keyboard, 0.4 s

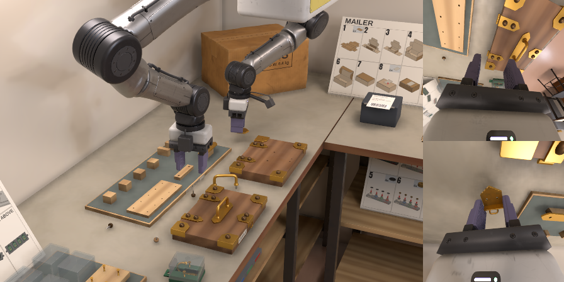R 77 797 1796, -4 100 1, -16 0 -99, 35. L -55 701 1348, 0 100 0, 95 0 -31, 46. Base. Camera 1648, 0 43 90, 100 1 0

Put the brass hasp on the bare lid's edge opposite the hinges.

R> a4 r17 s9 i5 q9 j13 x10
